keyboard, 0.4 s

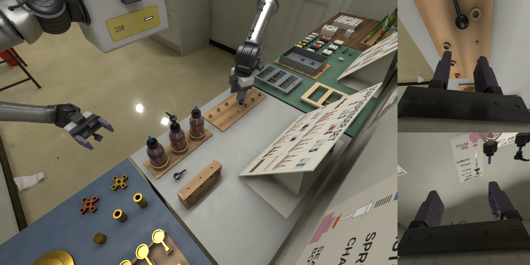R -344 457 364, 85 -1 -53, 53 0 85, 74. L 153 512 625, -5 100 1, 40 4 -92, 39. Base. Camera 608, -3 78 63, 100 3 0

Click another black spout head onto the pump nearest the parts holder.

L> d23 f38 w23 q12 l3
